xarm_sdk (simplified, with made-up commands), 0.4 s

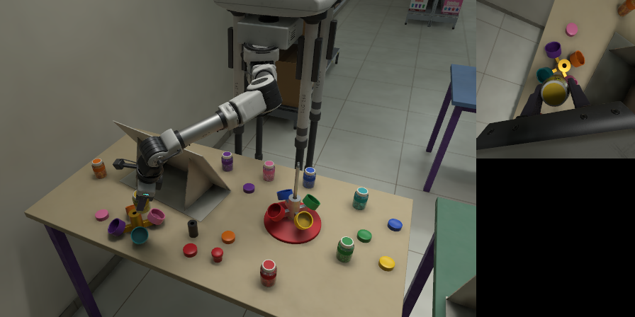R 865 -143 178, 1 -39 -92, -83 -52 21, 47. Base. Camera 1470 478 926, -73 -35 -59, -42 91 -2
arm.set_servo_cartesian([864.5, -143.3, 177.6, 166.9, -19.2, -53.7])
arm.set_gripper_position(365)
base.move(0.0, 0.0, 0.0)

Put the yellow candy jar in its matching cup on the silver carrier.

arm.set_servo_cartesian([844.9, -24.8, 199.3, 161.2, -17.8, -45.6])
arm.set_gripper_position(289)
base.move(-0.1, 0.0, 0.0)
